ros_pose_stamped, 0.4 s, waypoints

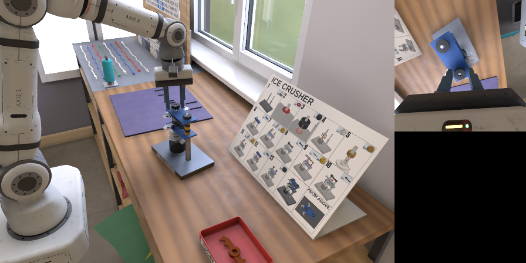R 497 128 197, 1 0 -100, -98 18 -1, 35. Camera 266 -694 643, 29 79 -54, 94 -35 0
pose: {position: {x: 0.4970, y: 0.1281, z: 0.1971}, orientation: {x: -0.640, y: 0.768, z: -0.003, w: 0.006}}
gripper: {position: 0.0351}

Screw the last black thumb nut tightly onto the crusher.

pose: {position: {x: 0.4972, y: 0.1283, z: 0.1968}, orientation: {x: -0.908, y: 0.418, z: -0.003, w: 0.003}}
